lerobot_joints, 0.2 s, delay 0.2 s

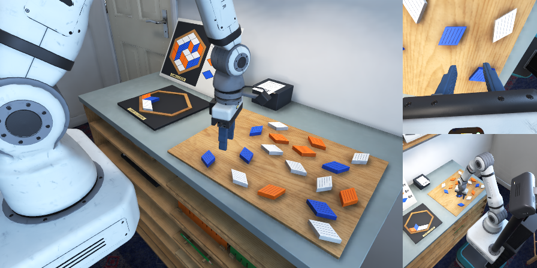R joints 7 30 128 1 22 58, 463 -47 75, 0 1 -100, -91 -41 0, 45. Torso joints 530. Base. Camera 36 -431 466, 55 63 -54, 74 -67 -2
{"j1.pos": 6.9, "j2.pos": 30.0, "j3.pos": 128.1, "j4.pos": 1.1, "j5.pos": 21.8, "j6.pos": 57.9, "grip.pos": 41, "t1.pos": 530.0, "forward.pos": 0.0, "left.pos": 0.0, "turn_left.pos": 0.0}

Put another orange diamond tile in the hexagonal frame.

{"j1.pos": 19.8, "j2.pos": 30.9, "j3.pos": 126.0, "j4.pos": 0.3, "j5.pos": 23.2, "j6.pos": 47.1, "grip.pos": 41, "t1.pos": 530.0, "forward.pos": 0.0, "left.pos": 0.0, "turn_left.pos": 0.0}
